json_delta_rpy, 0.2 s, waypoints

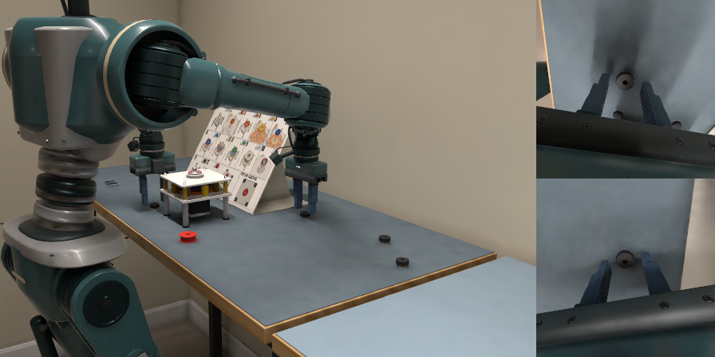R 559 -84 30, 0 0 -100, 9 100 0, 42. L 322 246 29, 0 0 -100, 99 -17 0, 43. Base. Camera -480 -1050 455, 67 71 -24, 73 -69 0

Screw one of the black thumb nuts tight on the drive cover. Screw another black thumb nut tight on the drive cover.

{"right": {"position": {"x": 1.0, "y": -0.2, "z": -9.2}, "rotation": {"roll": -0.3, "pitch": 0.0, "yaw": -0.1}, "grip": 0.32}, "left": {"position": {"x": -0.4, "y": 0.3, "z": -8.0}, "rotation": {"roll": 0.0, "pitch": 0.1, "yaw": 0.4}, "grip": 0.31}, "base": {"forward": -0.1, "left": 0.1, "turn_left": 0.0}}
